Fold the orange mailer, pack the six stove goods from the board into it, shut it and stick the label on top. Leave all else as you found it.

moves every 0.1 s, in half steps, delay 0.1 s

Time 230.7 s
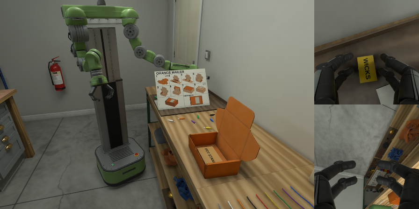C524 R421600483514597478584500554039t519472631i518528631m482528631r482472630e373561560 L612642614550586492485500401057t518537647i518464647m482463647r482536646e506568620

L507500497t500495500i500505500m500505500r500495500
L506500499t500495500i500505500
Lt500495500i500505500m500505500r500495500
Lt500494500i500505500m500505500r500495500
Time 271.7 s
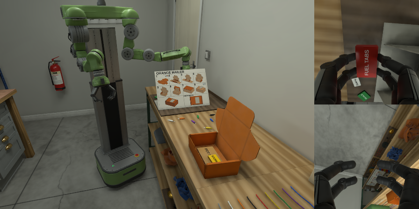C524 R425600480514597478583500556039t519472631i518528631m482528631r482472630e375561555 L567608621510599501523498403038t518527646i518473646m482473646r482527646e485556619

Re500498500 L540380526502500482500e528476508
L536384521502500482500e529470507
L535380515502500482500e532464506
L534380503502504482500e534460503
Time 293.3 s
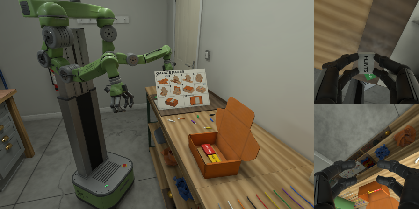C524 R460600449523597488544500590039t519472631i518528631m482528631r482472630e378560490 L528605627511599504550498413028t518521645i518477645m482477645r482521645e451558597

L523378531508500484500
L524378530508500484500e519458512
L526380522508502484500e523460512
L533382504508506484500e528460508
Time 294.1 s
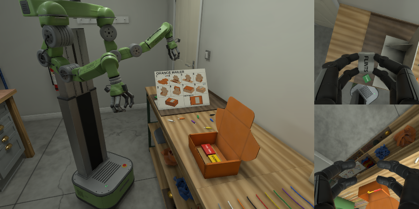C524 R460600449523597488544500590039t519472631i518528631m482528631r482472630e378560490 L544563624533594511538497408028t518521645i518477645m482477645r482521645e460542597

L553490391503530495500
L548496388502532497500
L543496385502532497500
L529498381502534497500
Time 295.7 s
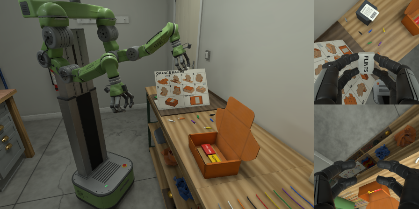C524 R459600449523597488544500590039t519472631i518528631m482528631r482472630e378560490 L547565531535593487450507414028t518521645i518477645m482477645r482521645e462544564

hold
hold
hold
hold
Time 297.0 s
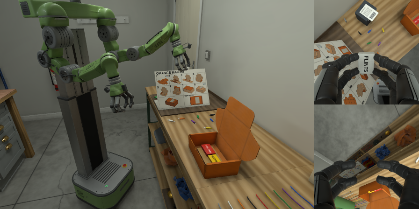C524 R459600448523596488546500589039t519472631i518528631m482528631r482472630e380560488 L548565529535593486449506415028t518521645i518477645m482477645r482521645e465544561

B533497465
B540497457
B545496451
B549496446
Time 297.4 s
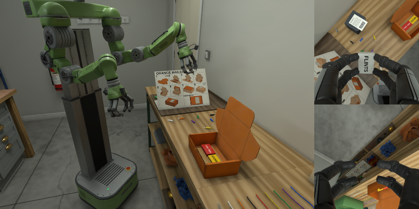C524 R460600431522596485555500584039t519472631i518528631m482528631r482472630e386560480 L557565503533593482440506421028t518521645i518477645m482477645r482521645e479544542

B553495442
B555494440
B555494439
B554495441
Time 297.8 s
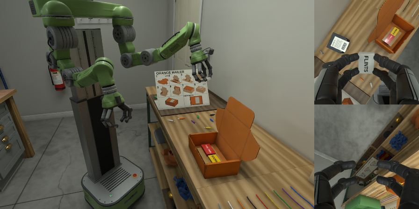C524 R459600406519597482568500573039t519472631i518528631m482528631r482472630e393560467 L566565461530593477427506432028t518521645i518477645m482477645r482521645e496544511

B552495443
B548495447
B543496452
B537497459
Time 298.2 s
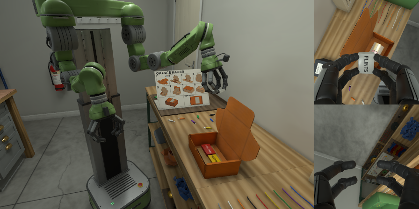C524 R452601382516597479579500561039t519472631i518528631m482528631r482472630e397560454 L567566418525593473417506444028t518521645i518477645m482477645r482521645e505544482

B530498467
B522499476
B514499485
hold
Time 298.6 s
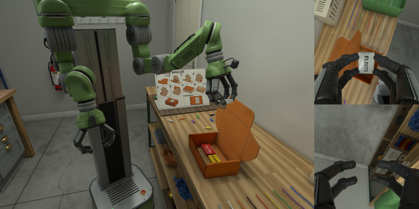C524 R447601370514597478584500554039t519472631i518528631m482528631r482472630e398560447 L565565396523593471413507452028t518521645i518477645m482477645r482521645e509544467

hold
hold
hold
hold
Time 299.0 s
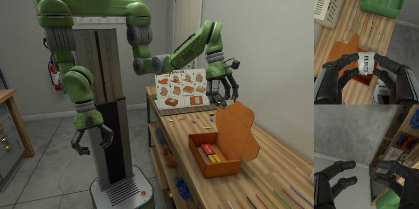C524 R446600370514596478584500554039t519472631i518528631m482528631r482472630e398560447 L564565396523593470412506452028t518521645i518477645m482477645r482521645e509544467

hold
hold
hold
hold
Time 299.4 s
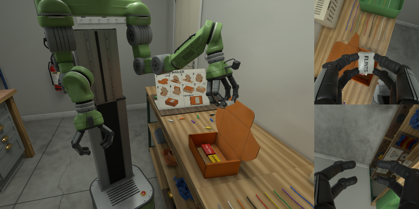C524 R447601369514597478584500554039t519472631i518528631m482528631r482472630e399560447 L565566395523593470412506452028t518521645i518477645m482477645r482521645e509544466

L496504507500502500500
L496540509507508504500
L497582515516514508500
L499606516520518510500
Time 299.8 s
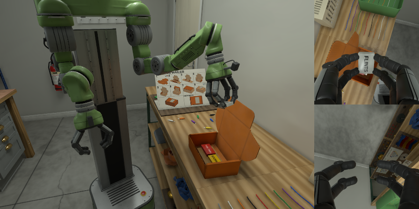C524 R446600370514597478584500554039t519472631i518528631m482528631r482472630e399560447 L564571396520594473410506456028t518521645i518477645m482477645r482521645e509547467

L500608514520520510500
L503604514519520512500
L505600515519520512500
Re499500497 L505598518518518509500e518528487
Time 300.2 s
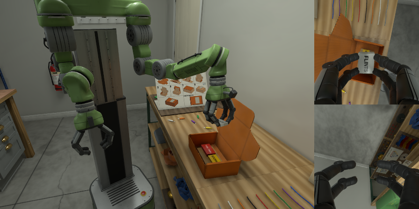C524 R447600369514597478584500554039t519472631i518528631m482528631r482472630e399560447 L565594399509598485405504470028t518521645i518477645m482477645r482521645e512552466

L506594520516518508500
L509590515516516508500
L510580511515516507500
L506548506
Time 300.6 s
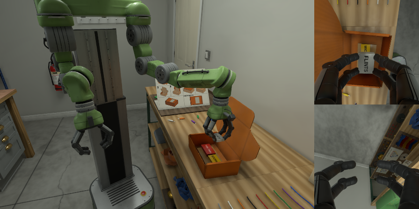C524 R447600370514597478584500554039t519472631i518528631m482528631r482472630e398560447 L566614403501600497402500482028t518521645i518477645m482477645r482521645e516555462

L502516504502504501500
L499498502
hold
hold
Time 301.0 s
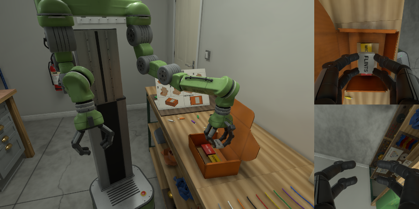C524 R447600370514597478584500554039t519472631i518528631m482528631r482472630e398560447 L567618403499600499401499486028t518521645i518477645m482477645r482521645e517556462

hold
L498498499
L499498497
L498498499
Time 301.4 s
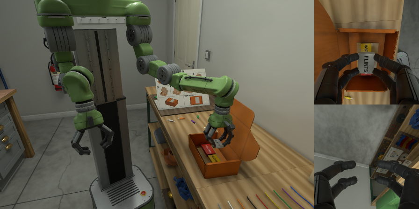C524 R447600370514597478584500554039t519472631i518528631m482528631r482472630e399560447 L567618403500600499401500486028t518521645i518477645m482477645r482521645e517555461

hold
hold
L498530503t500466481i500546473m500546473
L498562503501502498500
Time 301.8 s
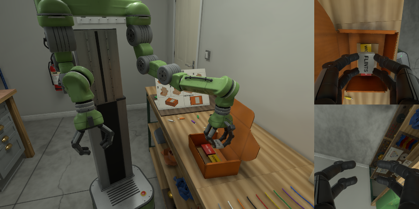C524 R447600370514597478584500554039t519472631i518528631m482528631r482472630e398560447 L567618402500600499401500486028t518521645i518477645m482477645r482521645e517556461

L498576503
L497568501
L497554501
L497538501
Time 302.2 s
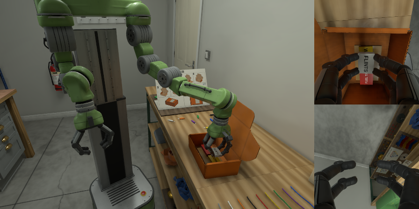C524 R447600369514597478584500554039t519472631i518528631m482528631r482472630e399560447 L567633403500600500401500486028t518521645i518477645m482477645r482521645e517560460

L499522502
L498514503
L498508503
hold
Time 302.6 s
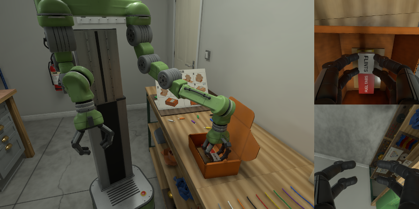C524 R447600370514597478584500554039t519472631i518528631m482528631r482472630e398560447 L567638403500600500401500487028t518521645i518477645m482477645r482521645e517561460

hold
hold
Lt500482493i500526490m500526490r500474489
Lt500501500i500501500m500501500r500499500
Li500499500m500499500r500501500
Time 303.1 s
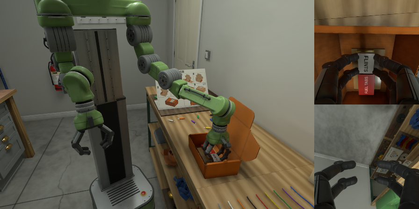C524 R447600369514597478584500554039t519472631i518528631m482528631r482472630e398560447 L567638403500600500401500487029t518521645i518476646m482476646r482521646e517561460

Lt500501500i500499500m500499500r500501500
Lt500501500i500499500m500499500r500501500
Lt500502500i500499500m500499500r500502500
Lt500507500i500494500m500494500r500508500
Lt500507500m500494500r500508500
